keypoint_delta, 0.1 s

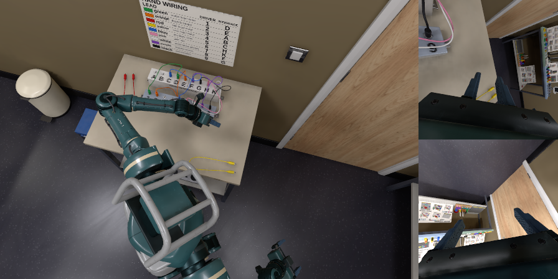R 379 1245 -45, 63 71 33, -47 0 88, 110. L 63 1181 531, 71 71 -1, 56 -57 -60, 34. Base. Camera 1344, 3 93 35, 100 -3 0

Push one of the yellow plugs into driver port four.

R500500500 L515510485495503489504497501 B500500500
